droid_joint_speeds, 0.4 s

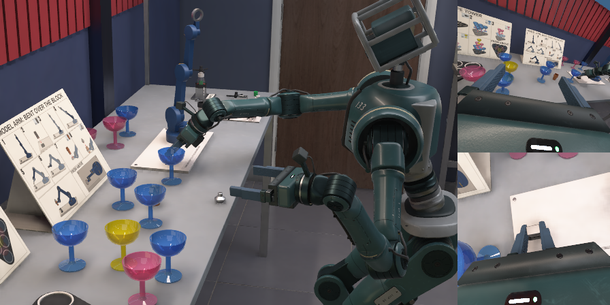R joints 77 13 -74 64 -141 69 52, 704 -71 48, 68 -1 -73, 1 -100 2, 23. L joints -5 43 70 106 -82 78 -32, 359 554 231, 96 -27 -7, -27 -96 5, 110. Torso joints 279. Base. Camera 156 1937 798, 17 -93 -34, -98 -18 2

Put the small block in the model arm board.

[0.00, 0.00, 0.00, 0.01, -0.01, 0.00, 0.01, 0.61, 0.00, 0.00, 0.00, 0.00, 0.00, 0.00, 0.00, 0.00, 0.000, 0.000, 0.000, 0.000]
